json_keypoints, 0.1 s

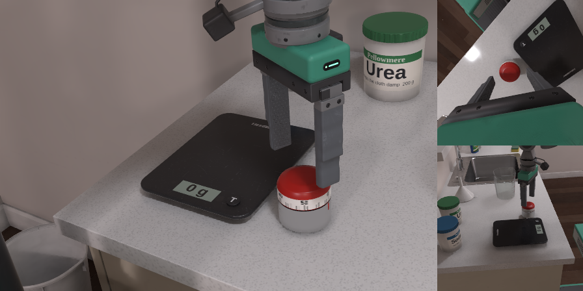R 197 414 1000, 0 1 -100, -87 50 0, 83. Camera 453 -80 1359, -51 68 -52, 83 54 -11
{"arm": {"points": [197.2, 413.4, 1119.9, 241.6, 388.3, 999.6, 152.3, 439.7, 1000.1]}}

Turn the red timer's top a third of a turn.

{"arm": {"points": [197.1, 412.9, 1118.2, 241.4, 387.8, 998.0, 152.2, 439.3, 998.5]}}
